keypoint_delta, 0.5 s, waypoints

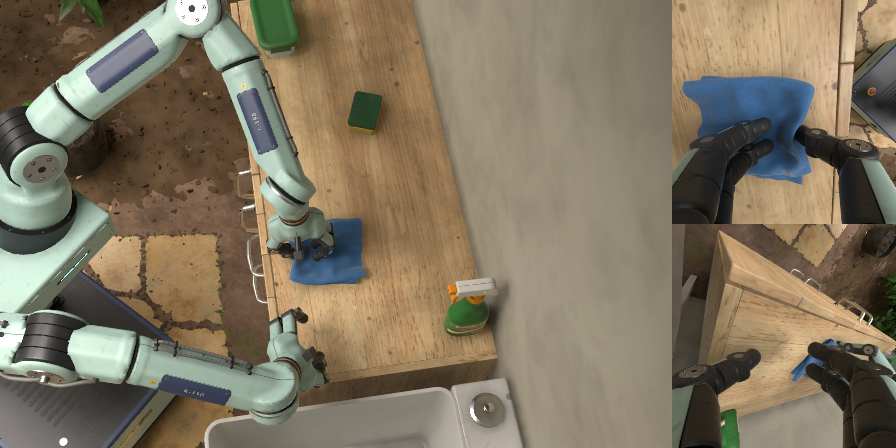R -41 1627 546, 19 78 59, -54 -42 73, 60, tips 0 -42 176, 15 40 178, -15 40 178. L -51 1665 759, 8 100 1, -99 8 -15, 27, tips 0 25 176, 15 -25 178, -15 -25 178. Camera 2509, 1 90 44, 100 -1 0

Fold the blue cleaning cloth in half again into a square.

R500500500503502497498498504t500500500i500500500m500500500 L501501501527499503495499498t500490500i500508500m500508500
